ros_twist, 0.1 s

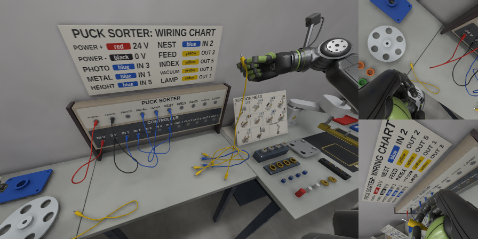R 453 -335 516, 0 100 4, 87 2 -50, 1, tips 18 33 107, 19 53 109, 6 45 62, -10 43 56, -22 42 51. L 349 298 327, -4 -87 -49, -37 -44 82, 14, tips 17 -26 106, 17 -68 108, 7 -44 74, -10 -40 66, -21 -39 59. Base. Head -17 36. Camera 105 -26 608, 77 -24 -59, -29 -96 0

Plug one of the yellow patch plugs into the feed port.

right_twist: {linear: {x: 0.013, y: 0.001, z: 0.222}, angular: {x: 0.37, y: -0.01, z: -0.65}}
right_gripper: {position: 0.000}
right_thumb: {thumb_x: 0.000, thumb_y: 0.000, thumb_z: 0.000}
right_index: {index_x: 0.000, index_y: 0.000, index_z: 0.000}
right_middle: {middle_x: 0.000, middle_y: 0.000, middle_z: 0.000}
right_ring: {ring_x: 0.000, ring_y: 0.000, ring_z: 0.000}
right_little: {little_x: 0.000, little_y: 0.000, little_z: 0.000}
left_twist: {linear: {x: 0.000, y: 0.000, z: 0.000}, angular: {x: 0.00, y: 0.00, z: 0.00}}
left_gripper: {position: 0.014}
left_thumb: {thumb_x: 0.000, thumb_y: 0.000, thumb_z: 0.000}
left_index: {index_x: 0.000, index_y: 0.000, index_z: 0.000}
left_middle: {middle_x: 0.000, middle_y: 0.000, middle_z: 0.000}
left_ring: {ring_x: 0.000, ring_y: 0.000, ring_z: 0.000}
left_little: {little_x: 0.000, little_y: 0.000, little_z: 0.000}
cmd_vel: {linear: {x: 0.000, y: 0.000}, angular: {z: 0.00}}
head: {pan: 0.00, tilt: 0.00}
